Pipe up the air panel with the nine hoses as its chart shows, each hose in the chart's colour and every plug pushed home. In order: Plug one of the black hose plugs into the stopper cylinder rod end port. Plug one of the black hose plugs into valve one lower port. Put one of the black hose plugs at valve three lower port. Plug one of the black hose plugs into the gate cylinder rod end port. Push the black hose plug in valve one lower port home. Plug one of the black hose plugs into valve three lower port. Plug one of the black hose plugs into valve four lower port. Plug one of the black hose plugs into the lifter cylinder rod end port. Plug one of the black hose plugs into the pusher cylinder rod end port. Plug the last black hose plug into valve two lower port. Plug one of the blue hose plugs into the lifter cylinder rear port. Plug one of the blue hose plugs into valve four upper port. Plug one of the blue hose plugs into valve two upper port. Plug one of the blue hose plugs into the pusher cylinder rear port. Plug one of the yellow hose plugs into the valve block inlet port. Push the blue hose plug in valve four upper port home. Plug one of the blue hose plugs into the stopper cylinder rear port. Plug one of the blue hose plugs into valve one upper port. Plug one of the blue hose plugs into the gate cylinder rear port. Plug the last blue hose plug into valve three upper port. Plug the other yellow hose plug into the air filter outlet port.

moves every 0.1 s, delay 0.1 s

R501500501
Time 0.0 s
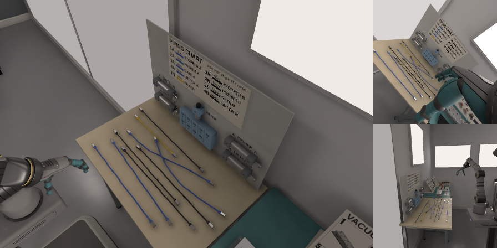C549 R421653339500600500569500572080t513490603i518589604m503589605e347643355

B503497499
B511491497
B521482493
B531473490
B539466488
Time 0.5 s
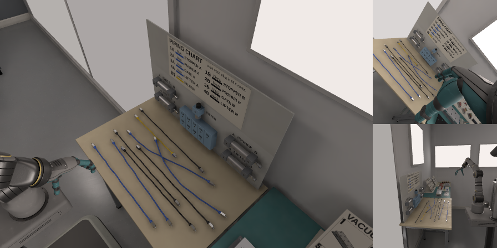C549 R428653338500600500570500571080t513490603i518589604m503589605e353643356

B544462487
B545460486
B544460486
B541463487
B536469488
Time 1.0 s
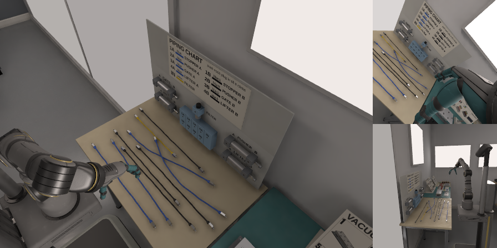C549 R460653335500600500574500568080t513490603i518589604m503589605e384643356

B527477491
B517485495
hold
hold
hold
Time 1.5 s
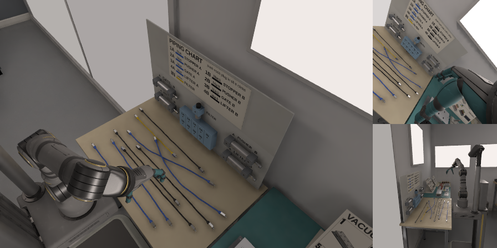C549 R473653333500600500575500566080t513490603i518589604m503589605e400643356

hold
hold
hold
hold
R500502505
R499505511t500501500
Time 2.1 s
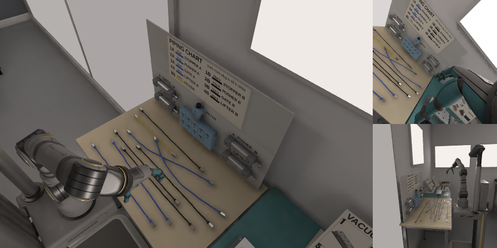C549 R472653333500600500575500566080t513490603i518589604m503589605e400642356

R496510522501500501500t500505501i500497501m500498500
R494515532502500502500t500502501i500498501
R492519542502500502500m500498500
R491523549503500502500t500501500i500498500m500498500
R490524553503500503500m500498500
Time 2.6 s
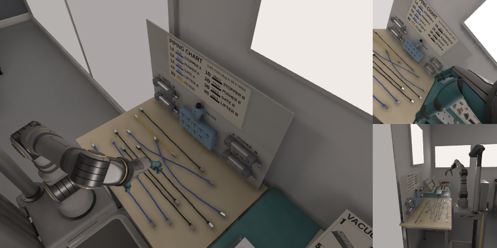C549 R470659346498600502575500566080t513492604i518586605m503587605e392641365

R490525555503500503500t500502500i500499500m500497500
R489526556503500503500t500504501m500499500
R488527557503500503500t500510502i500499500m500497500
R488527557503500503500t500502500i500501499m500497500e473508526
R489526556503500503500t500501500i500502499m500496500
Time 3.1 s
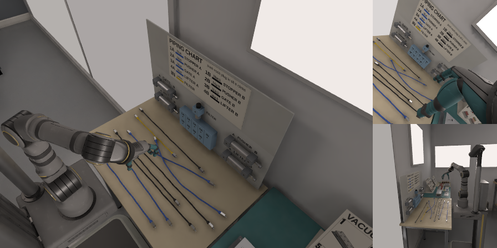C549 R465668366495600506575500566070t513499605i517580607m503584605e382643374

R490526555503500503500t500498499i500504498
R490526555503500503500t500500499i500504498m500497500
R490526556503500502500i500504498e479511515
R490526556503500502500t500502500m500497500
R490526556503500502500t500509501i500502500m500497500
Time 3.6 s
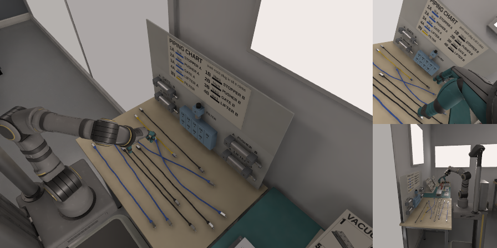C549 R460679389491599510575500566068t513499604i517579607m504580605e373646382

R490525556503500503500t500503500i501506498e484509510
R489525555504500503500i501500498m500498500
R489525555504500503500t500500499i500494499m500497500
R489526555t500509500i500498501m500496500e489507505
R490526556503500502500t500502500i500500499m500498500
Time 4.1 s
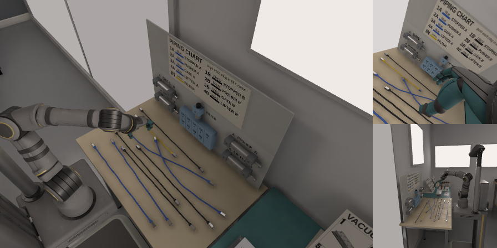C549 R455689411487598514575500566061t513503604i518578606m504576605e366650385

R490526556503500502500i500498499m500498500
R490526556504500503500t500499500i500495499m500498500e499502504
R490527556504500503500t500503500i500502500
R490528556504500503500t500512500i500498501m500496500
R491529555504500503500t500501500i500496500m500498500e509498505
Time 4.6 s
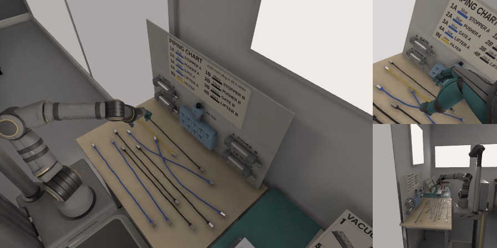C549 R451700434484597517575501566055t513508604i518577606m504573605e364651387

R491530553505500503500t499500500m500497500
R493531552505500503500t500497500i500498499
R495533551505500503500t500501500i500496500m500497500e523496510
R496533552505500504500t500501500i500495500
R496533552506500504500t500507500m500498500e524504522
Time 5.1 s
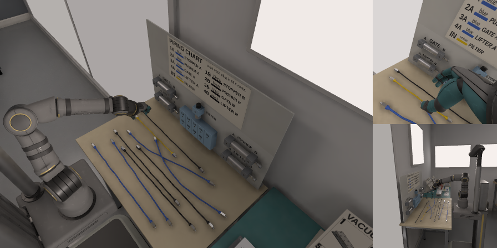C549 R447713455479595522575501566047t513510605i518571605m504569605e370650389

R496533553506500504500t500501500i500499500m500498500
R496533552506500503500i500499500m500499500
R496533551505500503500t500507499i500493499m500496499
R496533550505500504500t500501500i500498500m500498500
R496534551506500504500t500502500i500499500m500499500
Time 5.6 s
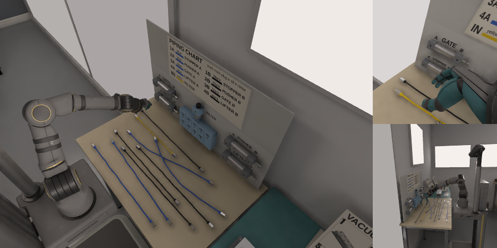C549 R444728478474592528575501566035t513516604i518564605m504565605e379656404

R497535551506500504500t501508499i500495500m500496500
R496535549505501504500t500501500i500498500m500498500
R495533545505501503500t500503500i500497500
R493531538504500502500t499497500m500499500
R493529532t500498500
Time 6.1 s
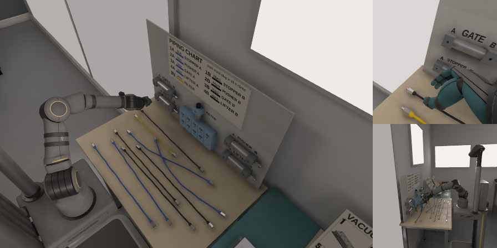C549 R441740496470589534575501566031t513519604i518562605m504563605e382666415

R493527525
R493524520
R494518515
R497511510
R498506505
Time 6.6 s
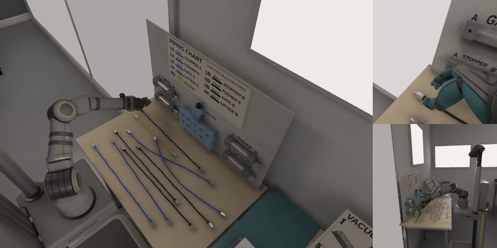C549 R438750505469588535575500566032t513517604i518561605m504562605e383676421

hold
hold
R501500500
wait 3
R501499499
R502498499
R502498498
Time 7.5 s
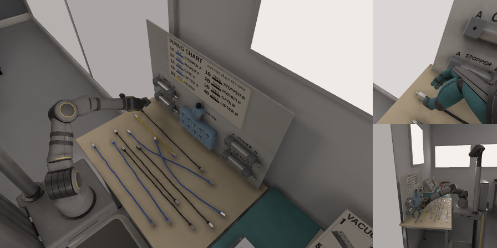C549 R438751506469588535575500566032t513517604i518561605m504562605e383677422

hold
hold
hold
R500502500501500499500
R499506501503500497500t500505500i500497500m500499500
R497512503506501494500t500501500i500498500m500498500e489510504
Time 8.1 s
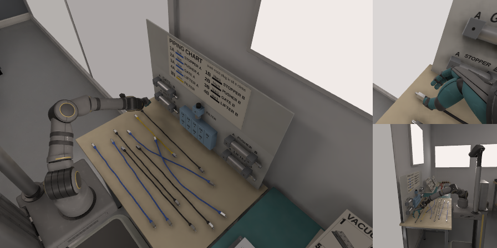C549 R438751506469588535575500566032t513517604i518561605m504562605e383677422

R496517504507501492500t500504500i500497500m500499500
R495518505507501493500t501512497i500491498m500495499
R496517504505501494500t500501500i500499500m499500500
R497513505t500507499i500495499m500497500
R498511504t499494502i500504501m500500501
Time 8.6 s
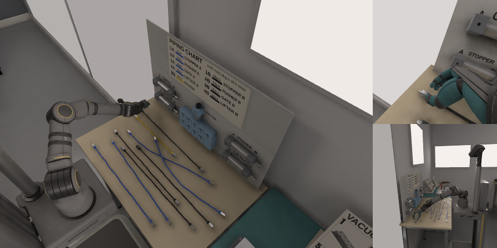C549 R437757508477588543575488565018t514526603i518554604m504558604e378683424

R499508504
R499506503
Rt500498500
hold
hold
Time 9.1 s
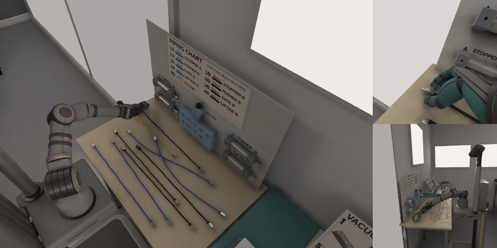C549 R436761510479587544575486565025t513521604i518558605m504558605e377686425

hold
Rt500503500i500497500m500497500
Rt500505500i500495500m500495500
Ri500495500m500495500
Rt500504500i500495500m500494500
Rt500504500i500495500m500495500
Rt500504500i500495500m500494500
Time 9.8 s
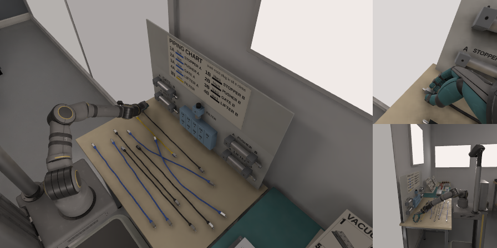C549 R436761510479587544575486565015t513525604i518553605m504553606e377686425

Rt500502500i500495500m500498500
Rt500499500i500494500m500499499
Rt500508498i500495498m500496498
Rt502522492i499488494m500491496
Rt504533483i499481489m500488494
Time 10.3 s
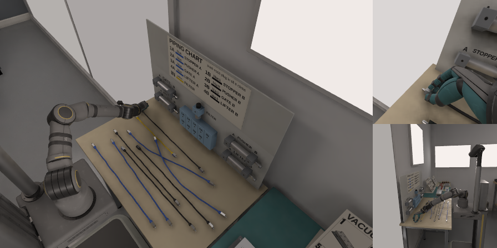C549 R436760510479587544575486565010t513526605i518548606m504551606e377686425

Rt504534481i499479489m501487494
Rt504533482m501487494
Rt503529484
hold
hold
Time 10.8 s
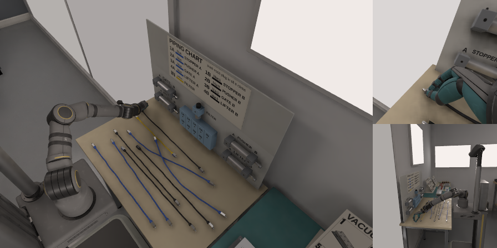C549 R436760510479587544575486564001t515533603i517545604m504548605e377686425

hold
R500502499t502525486i500483491m500490495
R500501499t500514494i500492496m500495497
R501500499499500501500t498495500i501507500m500505499
R501498499498500502500t498495501i501506501m500502500
R502494498497501504500t497487502i501512502m500508501
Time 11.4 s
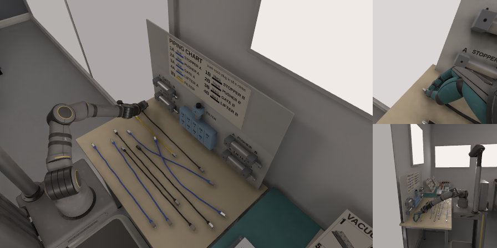C549 R436760510479587544575486565002t515533603i517546604m503550605e377686425

R504490498496502506500t498490502i501508502m500504501
R504487498495503507500t499490500i500509500m500508500e511487496
R505486498494503507500t500499500i500501500m500501500
R504489498495503506500t500495500i500505500m500505500
R503491498t500495500i500505500m500505500
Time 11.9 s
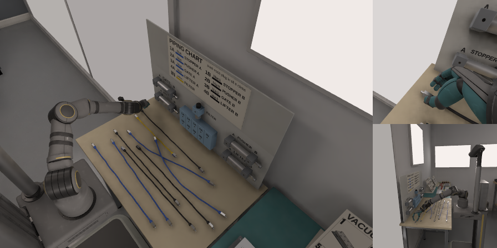C549 R436757509473588539577495563025t512520604i518558605m503558605e381681424

R502495498498501502500
hold
hold
hold
hold
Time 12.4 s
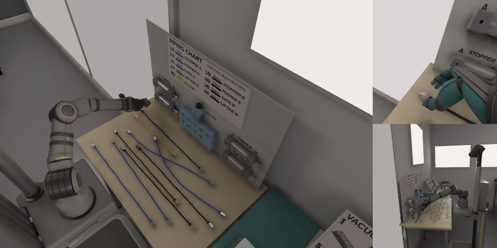C549 R437755509471588537579500562035t512516604i518563605m503563605e382680423

hold
Rt500497501i499504501m500497498
Rt500489501i498512501m500486490
Rt500481501i496520500m501475473
Rt501478498i496521497m502478465
Rt501484497m501487471
Rm501497485
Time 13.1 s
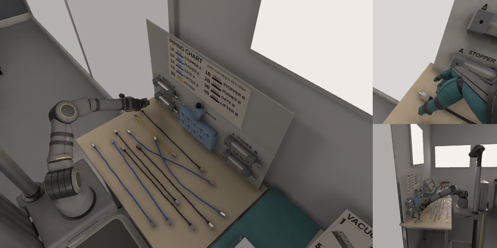C549 R437754509471588537579500562051t512498606i514583606m504540581e382680423

Rt500496499m500498494
Rm500500496
hold
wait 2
R501500499t500505501i500495500
R501501499t500511501i500489500
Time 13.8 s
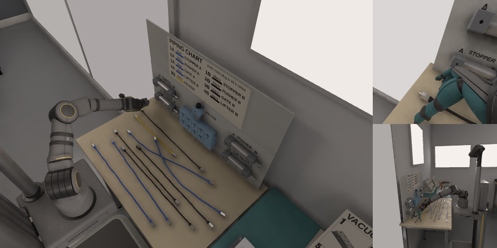C549 R437755509471588537579500562059t513489603i513585605m505536563e382680423

R501502499t500513501i500490500
R501503499t500513500i500494499
R500504499t500512500i500493499
R500504499t500513500i500489500
R500505499500501500500t500512500i500489500
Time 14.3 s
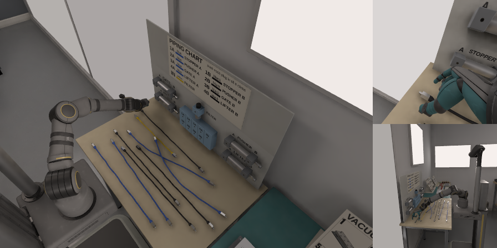C549 R437756509471588537579500562033t513507604i513571605m505536563e382681423

R501505499t500510500i500489500
R500505499t500508500i500494500
R500505499t500500499i500495499m500500499
R500506500t501512497i502484496m500500498
R499507502t500502500i500499500m500501500
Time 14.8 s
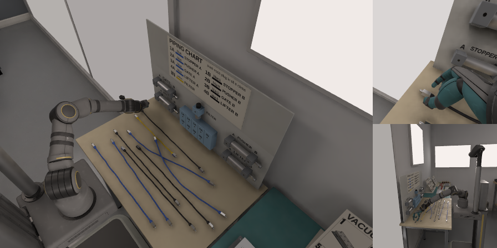C549 R437758509471588537579500561016t513519604i513559605m505536563e382682424

R499507503t500509498i500492498m500500499
R498507503t499497502i498507502m500500501
R499506502t499497501i499505501
R499504501
R500502501
